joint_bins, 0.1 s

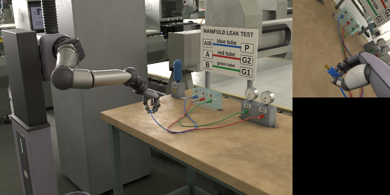R joints 106 130 62 128 59 49 -157, 308 -422 59, 0 1 -100, 96 -27 0, 8, tips 12 27 104, 20 48 106, 5 47 105, -8 36 47. Torso joints 778. Base. Camera -590 -1628 569, 56 78 -29, 80 -59 -4

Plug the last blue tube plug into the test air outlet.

136 119 120 136 107 143 164 0 127 128 128 128 128 128 128 129 129 127 129 128 128 128 128 128
